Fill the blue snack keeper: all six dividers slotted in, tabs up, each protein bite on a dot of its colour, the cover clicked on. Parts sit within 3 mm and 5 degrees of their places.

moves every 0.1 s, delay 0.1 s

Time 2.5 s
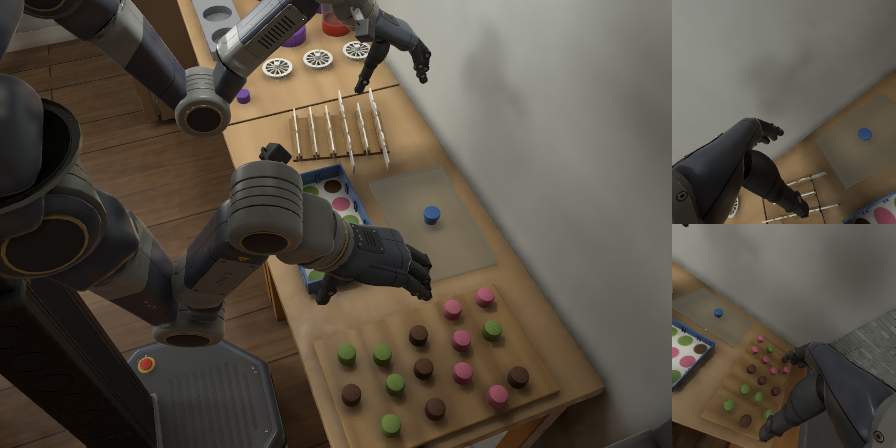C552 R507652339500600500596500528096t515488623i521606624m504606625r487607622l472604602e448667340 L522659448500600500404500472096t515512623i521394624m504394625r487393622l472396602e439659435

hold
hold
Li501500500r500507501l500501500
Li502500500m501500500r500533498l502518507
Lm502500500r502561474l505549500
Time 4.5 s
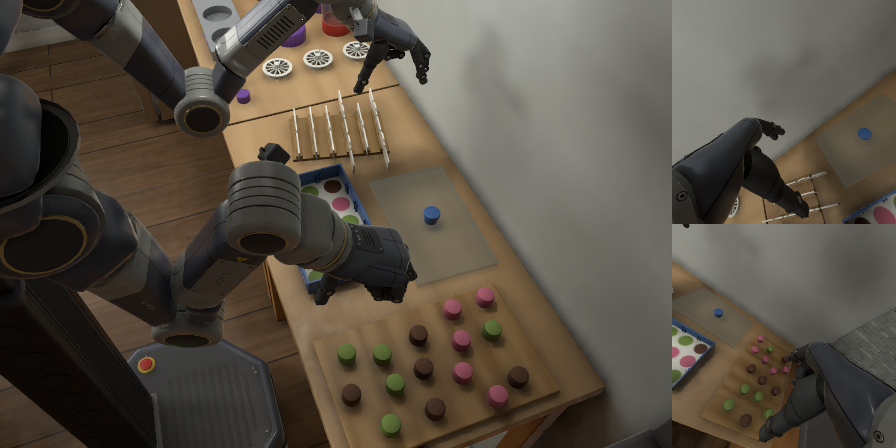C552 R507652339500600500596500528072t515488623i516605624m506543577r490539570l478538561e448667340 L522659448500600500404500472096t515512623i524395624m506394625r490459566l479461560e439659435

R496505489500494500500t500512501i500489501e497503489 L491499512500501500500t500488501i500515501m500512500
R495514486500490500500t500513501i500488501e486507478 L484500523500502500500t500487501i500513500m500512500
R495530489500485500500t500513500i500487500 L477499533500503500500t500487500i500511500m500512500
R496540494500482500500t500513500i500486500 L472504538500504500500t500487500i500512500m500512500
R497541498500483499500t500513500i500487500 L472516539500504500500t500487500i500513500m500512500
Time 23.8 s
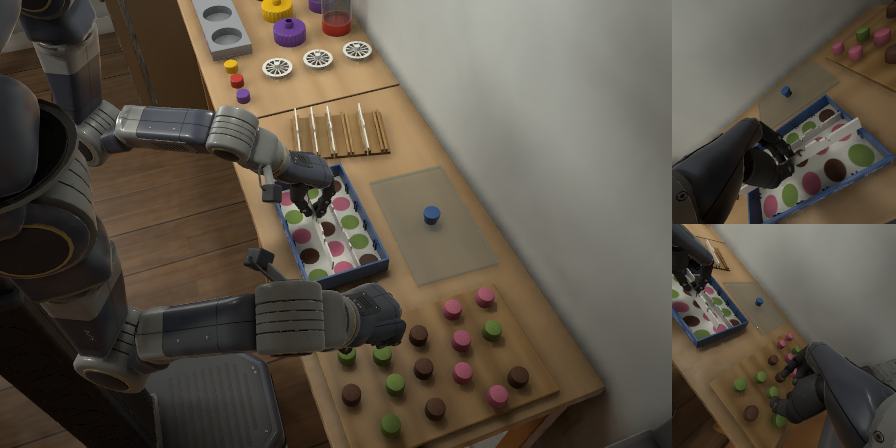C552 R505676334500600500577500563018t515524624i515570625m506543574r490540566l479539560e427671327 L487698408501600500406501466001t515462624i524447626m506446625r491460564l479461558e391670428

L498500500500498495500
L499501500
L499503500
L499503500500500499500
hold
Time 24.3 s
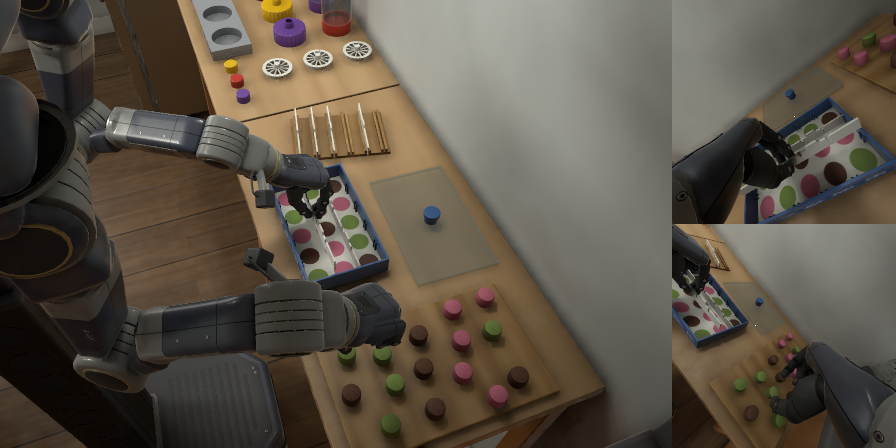C552 R505676334500600500577500563018t515524624i515570625m506543574r490540566l479539560e427671327 L487699408508600501407508463001t515462624i524447626m506446625r491460564l479461558e387669429

L499500500t500498499
hold
hold
hold
L499503500
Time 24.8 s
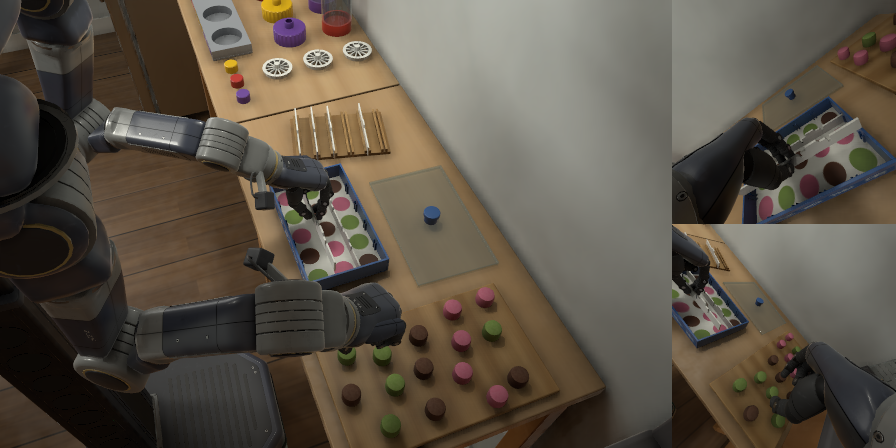C552 R505676334500600500577500563018t515524624i515570625m506543574r490540566l479539560e427671327 L487700408509600501407509463001t515462624i524447626m506446625r491460564l479461558e387669429

L499506501500499500500
L498504502
L498502502501500500500
L499501501502500501500
L499502500502500501500
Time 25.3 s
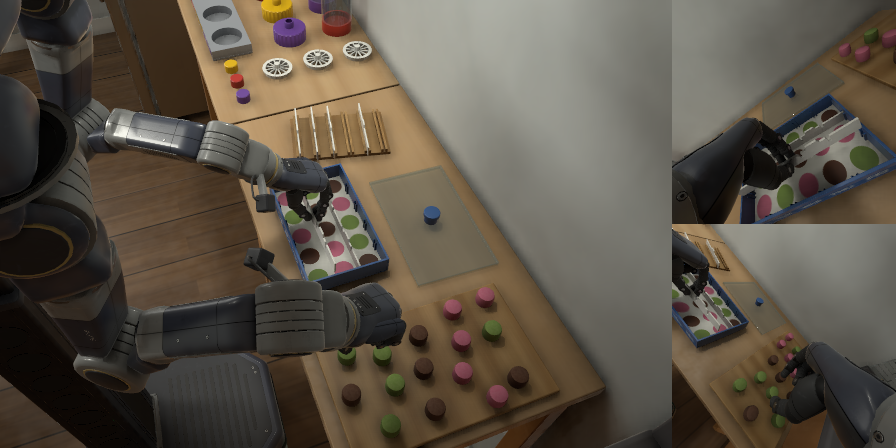C552 R505676334500600500577500563018t515524624i515570625m506543574r490540566l479539560e427671327 L487702408509600501408509463001t515462624i524447626m506446625r491460564l479461558e386669429

L499502499502500500500
L499503499
L500505499
L499508499
hold
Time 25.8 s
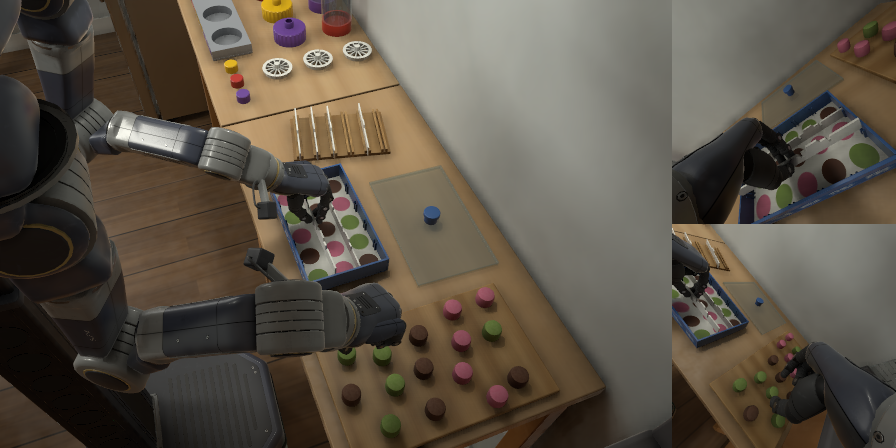C552 R505676334500600500577500563018t515524624i515570625m506543574r490540566l479539560e427671327 L487704408508600504408509463001t515462624i524447626m506446625r491460564l479461558e387669429

L499501500
hold
hold
L499506501
L499512501
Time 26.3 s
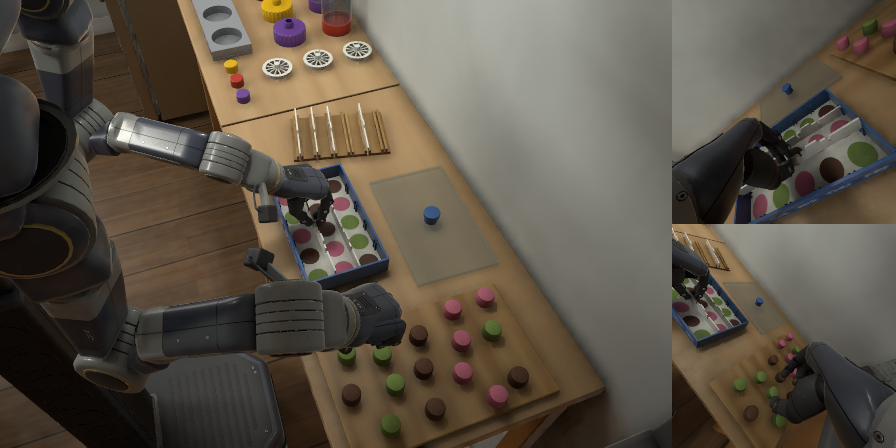C552 R505676334500600500577500563018t515524624i515570625m506543574r490540566l479539560e427671327 L487706408508600504408509463001t515462624i524447626m506446625r491460564l479461558e387669429

L499512500
L499508500
hold
hold
hold
Lt500498500
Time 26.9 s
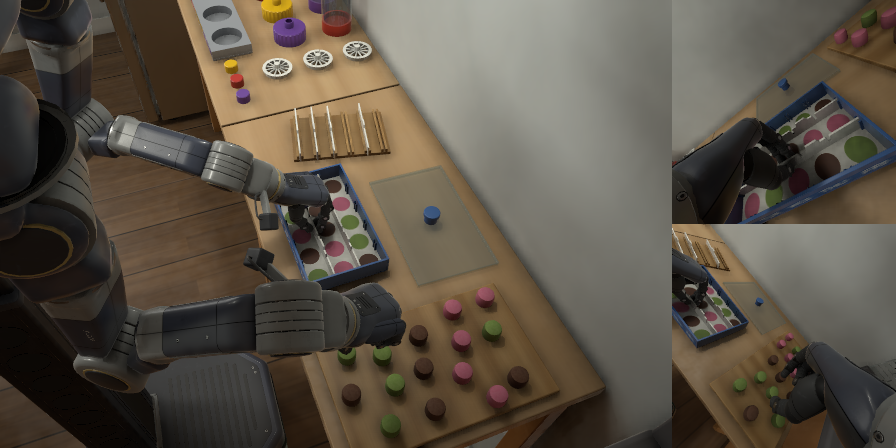C552 R505676334500600500577500563018t515524624i515570625m506543574r490540566l479539560e427671327 L487710408508600504408509463001t515462624i524447626m506446625r491460564l479461558e386669429

Lt500499500i500501500
L499499500t500501500i500499500m500499500
Lt500502500i500498500m500497500
L499497500t500504500i500495500m500496500
L499494500t500505500i500495500m500495500
L499487500t500503500i500494500m500496500r500500501l500500501
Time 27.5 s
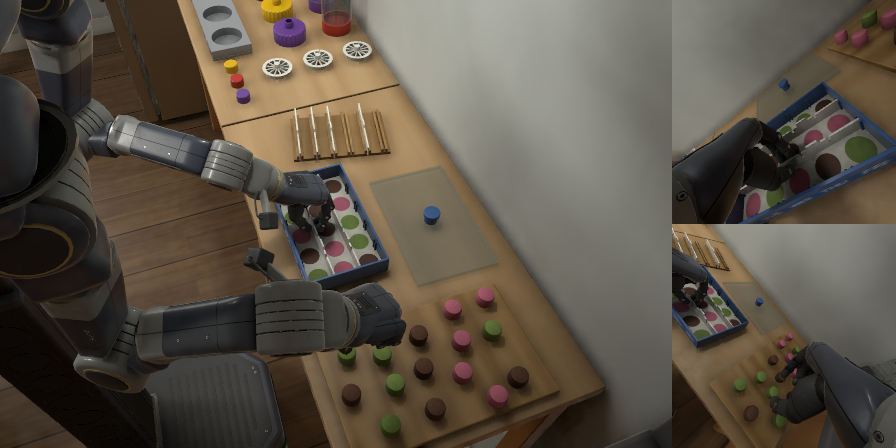C552 R505676334500600500577500563018t515524624i515570625m506543574r490540566l479539560e427671327 L487709408508600504408509463007t515465624i524444626m506443625r491460564l479461558e386669429

L499480501
L499475508499502500500r500500502l500500502
L499474518499503501500
L498480535500504502500
L498487549500506502500
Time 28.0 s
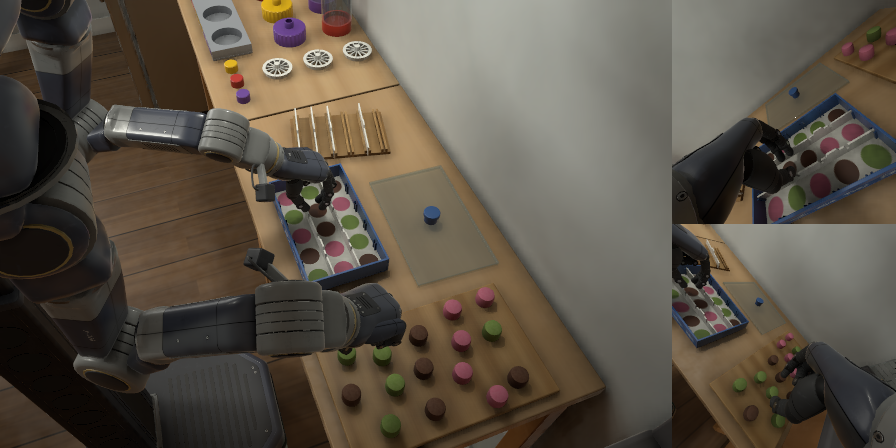C552 R505676334500600500577500563018t515524624i515570625m506543574r490540566l479539560e427671327 L487698414507600503406508466013t515467624i524439626m506440625r491460566l479461560e386669428

L499493555499506502500
L498497557499506502500
L498499557500506501500
L498500557500506501500
L499500557500507502500
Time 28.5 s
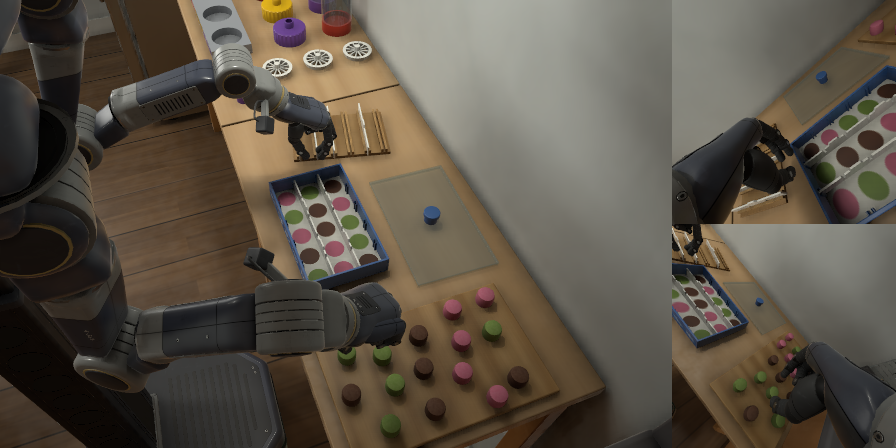C552 R505676334500600500577500563018t515524624i515570625m506543574r490540566l479539560e427671327 L486695444504600501403504476013t515467624i524439626m506440625r491460566l479461560e385669423

L499501555500507502500
L498505550500506502500
L498510543500505502500
L498514528500503501500
L498514513500502500500
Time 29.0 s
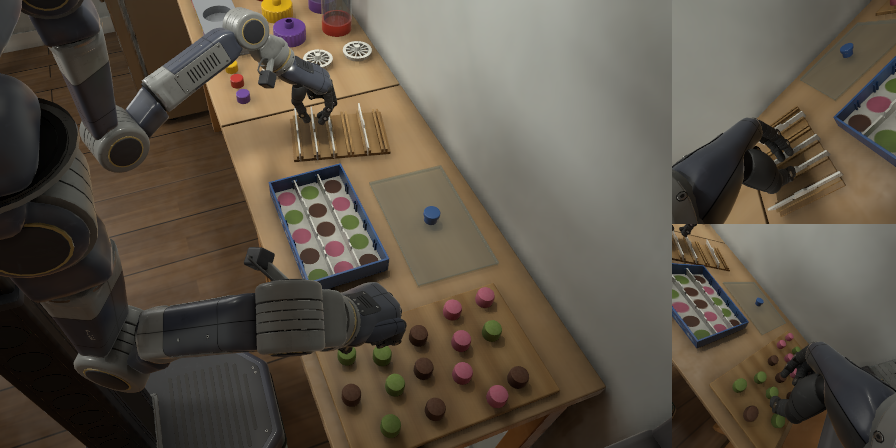C552 R505676334500600500577500563018t515524624i515570625m506543574r490540566l479539560e427671327 L486699471500600500401500487013t515467624i524439626m506440625r491460566l479461560e401671425

L499508504501501500500
L499502501
hold
hold
L500508499
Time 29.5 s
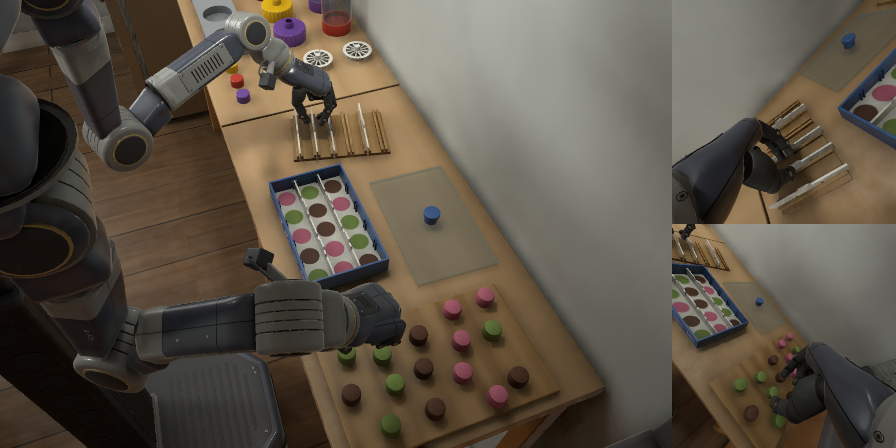C552 R505676334500600500577500563018t515524624i515570625m506543574r490540566l479539560e427671327 L486702473500600500401500488013t515467624i524439626m506440625r491460566l479461560e403671425

L501516499
L500516499500501500500
L499513499
L499507500500500500500
L500503500m500498501
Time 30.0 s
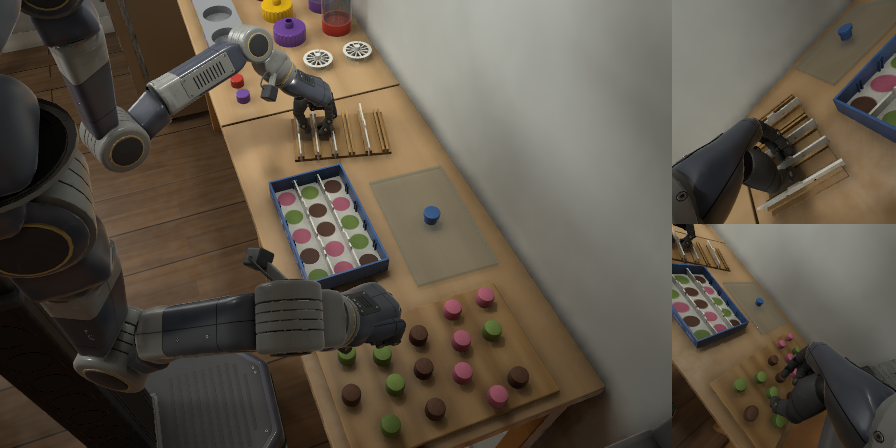C552 R505676334500600500577500563018t515524624i515570625m506543574r490540566l479539560e427671327 L486709473500600500401500489013t515467624i524439626m506441625r491460566l479461560e402671425

L500500500
Lm500497501
Lt500495500i499506500m500503501
Lm500504500
Lt500495500i500507500m500505500
Lt500495500i500507499m500506499
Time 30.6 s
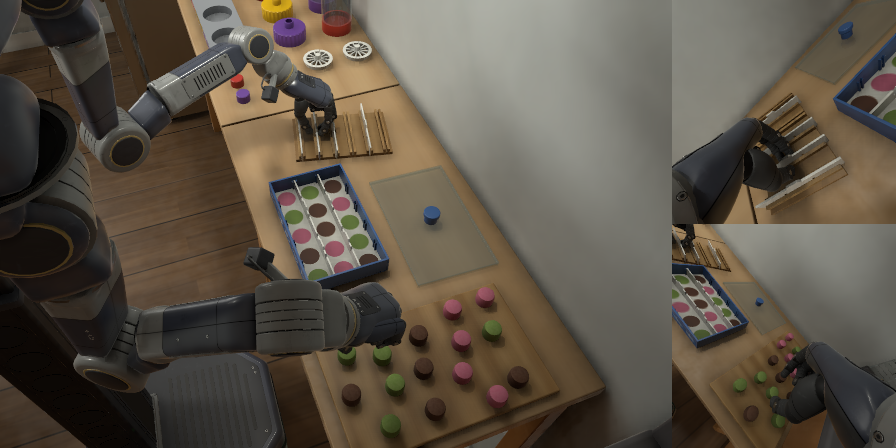C552 R505676334500600500577500563018t515524624i515570625m506543574r490540566l479539560e427671327 L486709473500600500401500489007t515464625i524443626m506441626r491460566l479461560e402671425

Lt500495500m500501499
Lt500499499i499502499m500502499
Lt500498499i499502499r499500499l500500499
Lr499500498l500500498
L499497500
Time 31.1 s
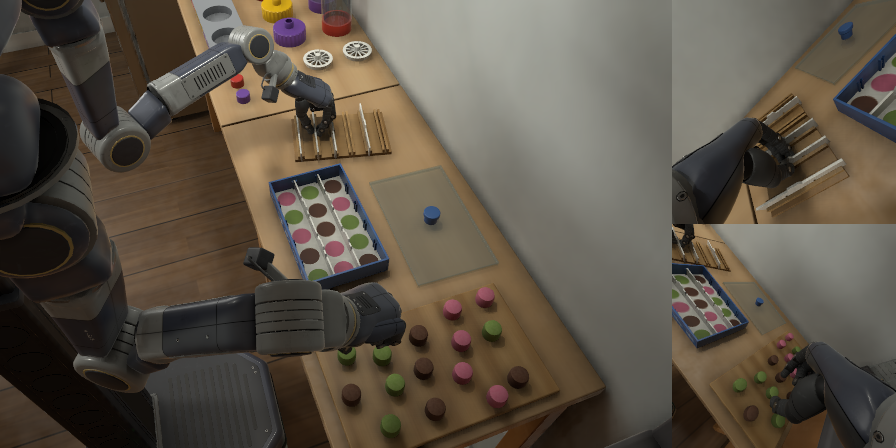C552 R505676334500600500577500563018t515524624i515570625m506543574r490540566l479539560e427671327 L486709473500600500401500489002t515462625i524446626m506444626r490460566l479461560e402671425

L499489500
L499480500
L499475499500501500500
L500473496500504500500
L503474484500511500500
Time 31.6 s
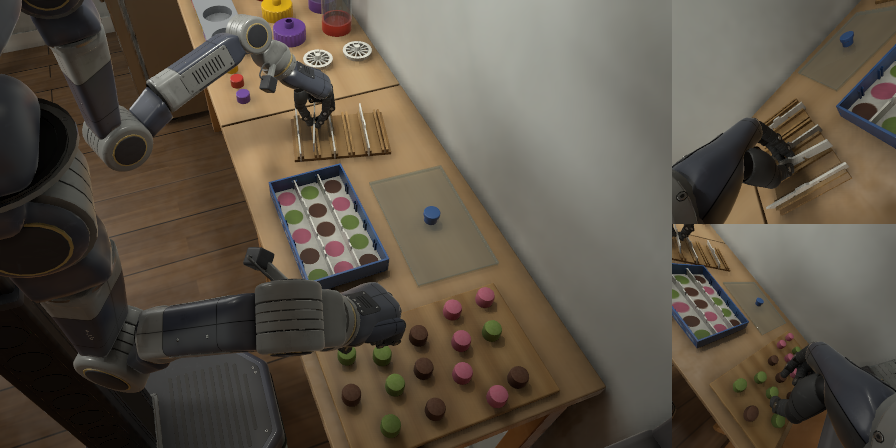C552 R505676334500600500577500563018t515524624i515570625m506543574r490540566l479539560e427671327 L486702473500600500401500490001t515462625i524447626m506445625r490460564l478461558e403671425

L505476469500518500500
L506483456500522500500
L507491447500524500500
L508497444500525500500
L509498444499525500500
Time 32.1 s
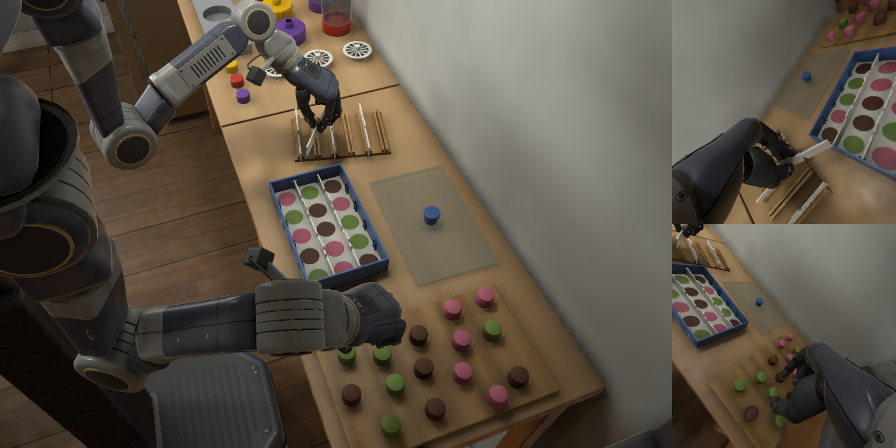C552 R505676334500600500577500563018t515524624i515570625m506543574r490540566l479539560e427671327 L489692455500600501403500523001t515462625i524447626m506445625r490460564l478461558e405671426

L508499444499525500500
L508500444500525500500
L508500444500525500500
L508499444499524500500
L508500444499524500500
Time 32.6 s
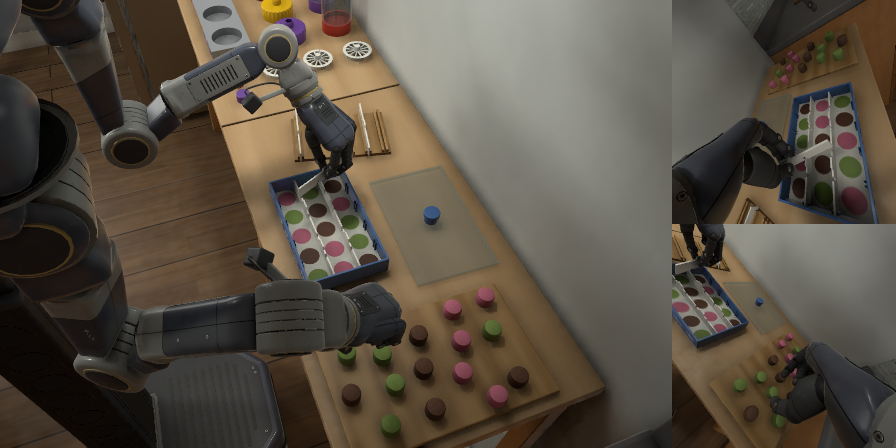C552 R505676334500600500577500563018t515524624i515570625m506543574r490540566l479539560e427671327 L494692424500600501424499565001t515462625i524447626m506445625r490460564l478461558e408670427

L508501445499524500500
L507505451499523500500
L506509458499520499500
L503513474499514499500
L501515489500508500500
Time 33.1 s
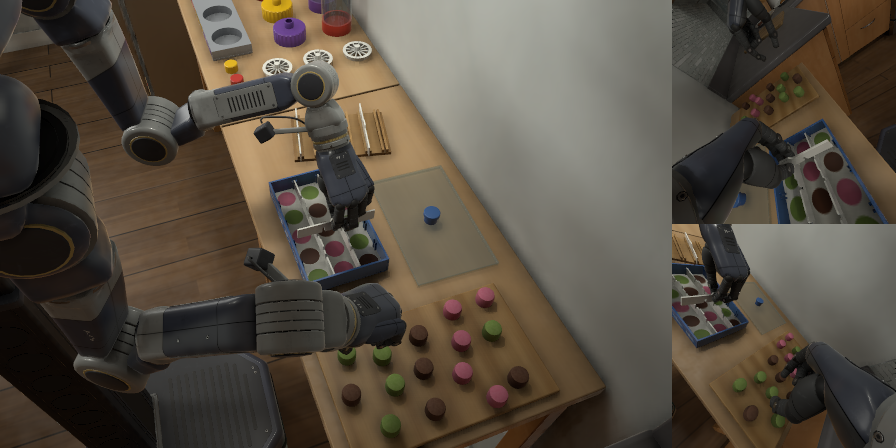C552 R505676334500600500577500563018t515524624i515570625m506543574r490540566l479539560e427671327 L498694395500600500460500591001t515462625i524447626m506445625r490460564l478461558e419668427

L499509497
L499502500
L499500501499500499500
hold
hold
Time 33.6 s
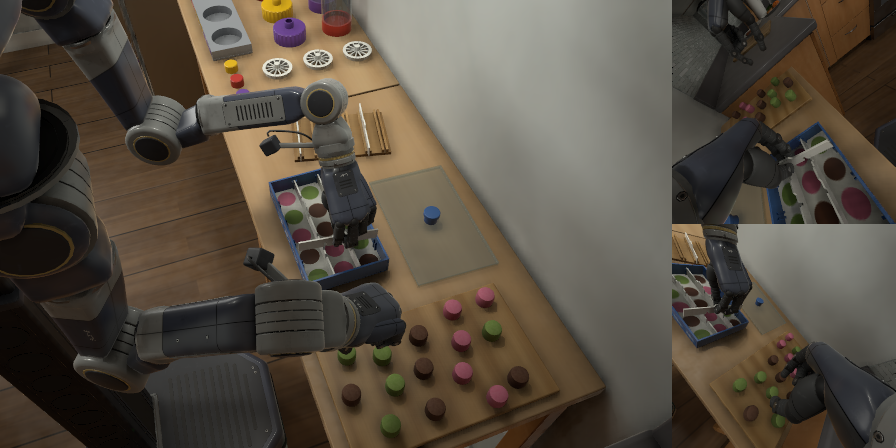C552 R505676334500600500577500563018t515524624i515570625m506543574r490540566l479539560e427671327 L499698392500600500466500594001t515462625i524447626m506445625r490460564l478461558e420668427

L499499501500498500500
L499500501499496500500
L499500500498495500500
L499500500498495500500
L500501500499495500500
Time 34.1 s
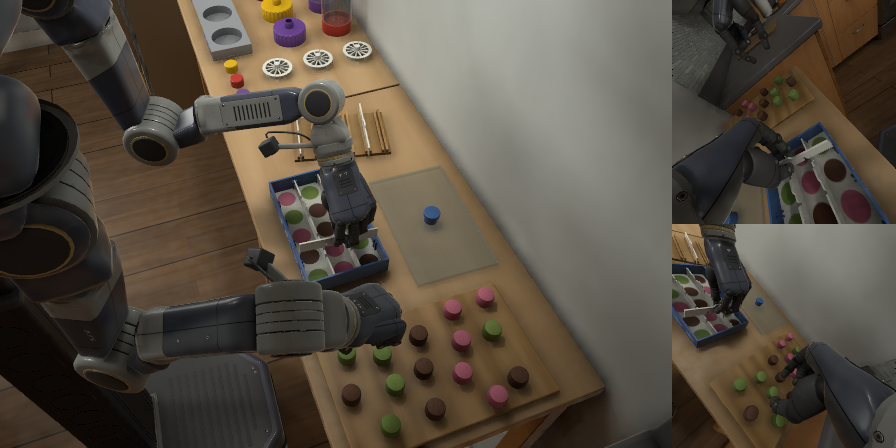C552 R505676334500600500577500563018t515524624i515570625m506543574r490540566l479539560e427671327 L499699392500600498462502592001t515462625i524447626m506445625r490460564l478461558e419668427

L500501500499496500500
L499501500
L499501500500499500500
L499502500
hold
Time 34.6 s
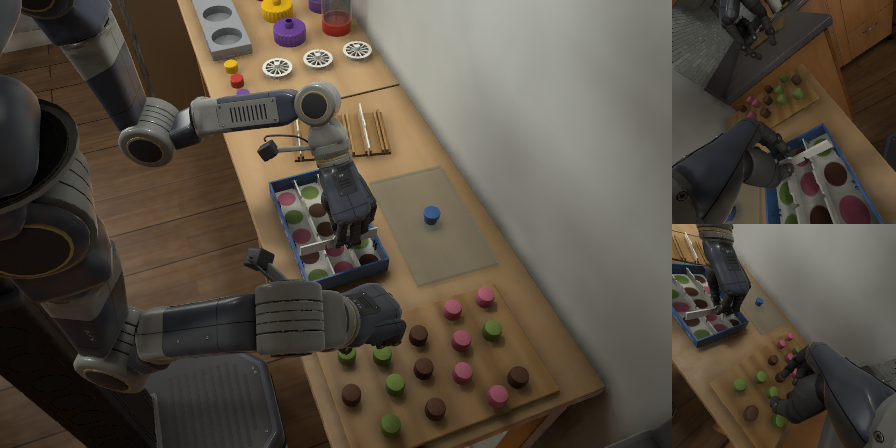C552 R505676334500600500577500563018t515524624i515570625m506543574r490540566l479539560e427671327 L499699392500600497456503590001t515462625i524447626m506445625r490460564l478461558e417669426

hold
hold
L498504501
L498507500500500501500
L500505500
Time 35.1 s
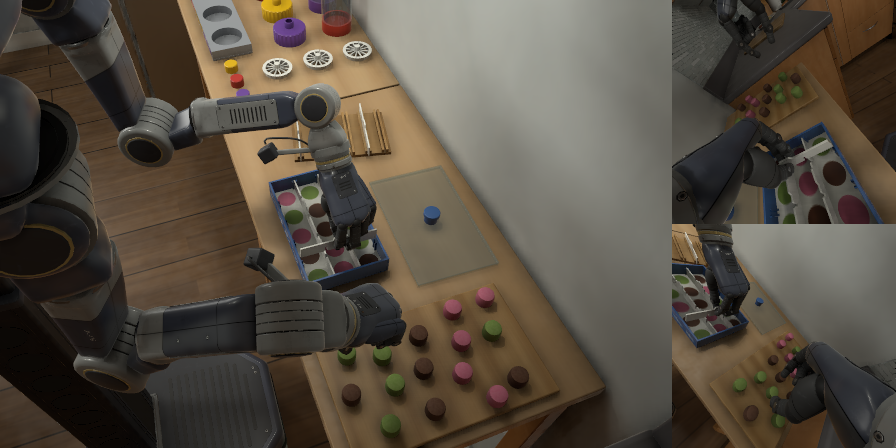C552 R505676334500600500577500563018t515524624i515570625m506543574r490540566l479539560e427671327 L499701392499600497456502590001t515462625i524447626m506445625r490460564l478461558e417669426

L501502501
L500501501500500497500
L498502500501500496500
L497502499501500497500
L498502499501500498500
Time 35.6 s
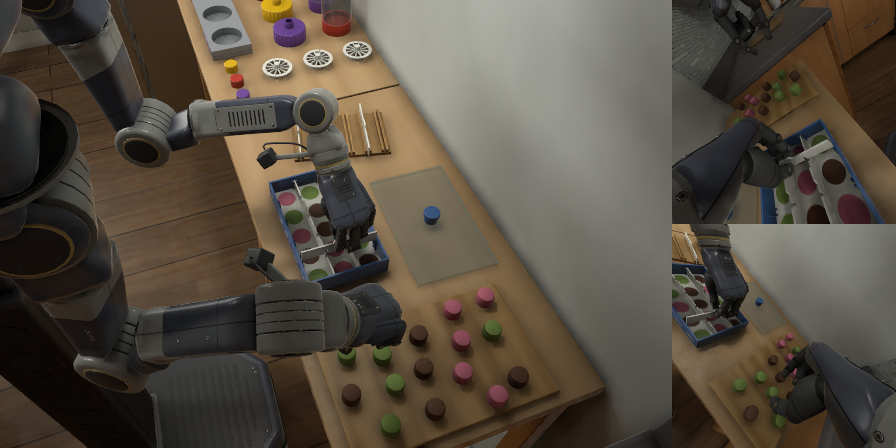C552 R505676334500600500577500563018t515524624i515570625m506543574r490540566l479539560e427671327 L499703392502600498456503590001t515462625i524447626m506445625r490460564l478461558e416669426

L498505500
L498508500
L499506500
hold
hold
